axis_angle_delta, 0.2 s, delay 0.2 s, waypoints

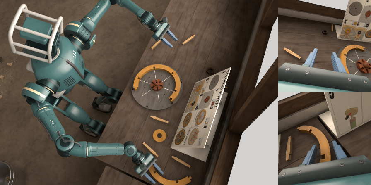R 746 -320 825, 77 -27 -58, -33 -94 1, 50. L 555 404 938, 81 -13 -58, -16 -99 0, 46. Base. Camera 856 -411 2081, -28 35 -90, 91 41 -12

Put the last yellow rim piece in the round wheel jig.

right position: 0.0 0.0 -0.7
left position: 0.0 0.0 0.0
base: 0.0 0.0 0.0
